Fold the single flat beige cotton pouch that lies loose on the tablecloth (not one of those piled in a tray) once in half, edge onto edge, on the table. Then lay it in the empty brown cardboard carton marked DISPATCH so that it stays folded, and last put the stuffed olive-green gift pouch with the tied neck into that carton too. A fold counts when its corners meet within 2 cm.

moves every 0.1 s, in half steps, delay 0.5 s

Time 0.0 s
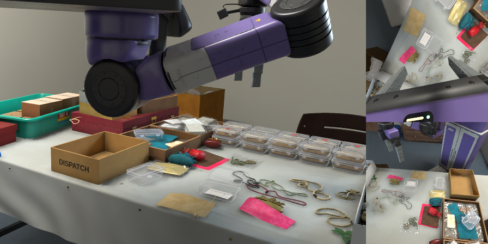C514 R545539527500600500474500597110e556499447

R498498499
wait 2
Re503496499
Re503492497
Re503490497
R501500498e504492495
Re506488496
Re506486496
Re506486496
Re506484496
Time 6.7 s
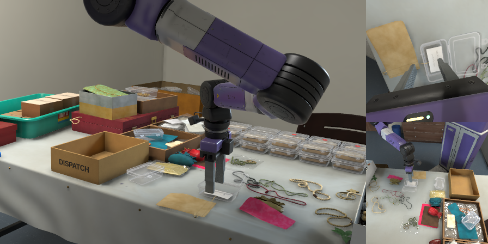C514 R528614518505599509546490588057e550529432

R498512499
R498512499
hold
hold
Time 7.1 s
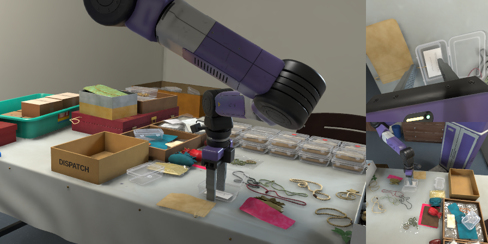C514 R529620519504600508547491588057e550532434

R500512500
R500514500503500497505
R499514502
R501514503504500500510
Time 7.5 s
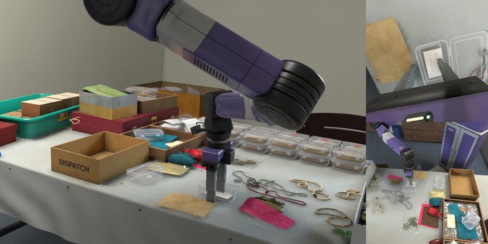C514 R529620519504600507547492588057e550532435

R501514503
R499514502503500499506
R501514503
R501514503503500499506
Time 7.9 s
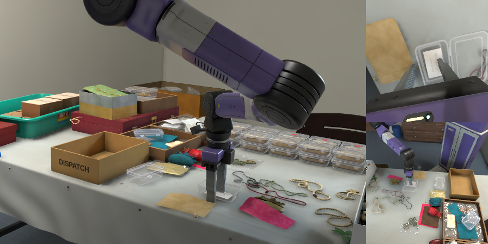C514 R529620519504600507547492588061e550532435

R501514503
R501514503503502497506
R503514503
R503514503504500500507
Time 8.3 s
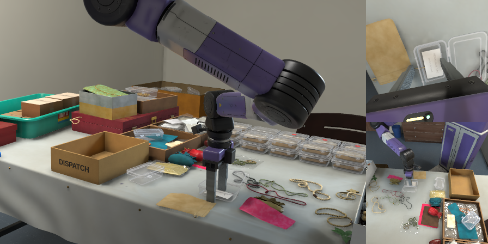C514 R530620520503600507547493588070e550531436

R502514505
R502514505503500497508
hold
R501514503505502498506
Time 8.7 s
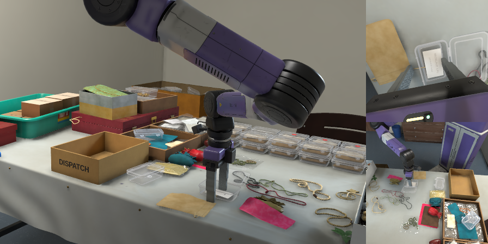C514 R530620521503600506547493588075e551531438

R502514505
R502514505505500498507
hold
R502514505505500498508
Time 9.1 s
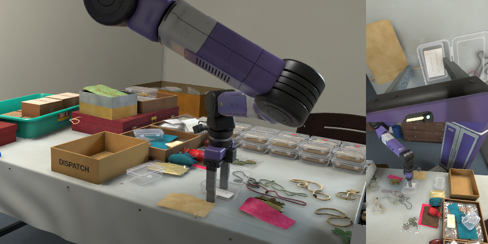C514 R530620522503600505547494588084e551531439

R502514505e490516492
R504514506505502498510
R503514508
R502516505505500498503
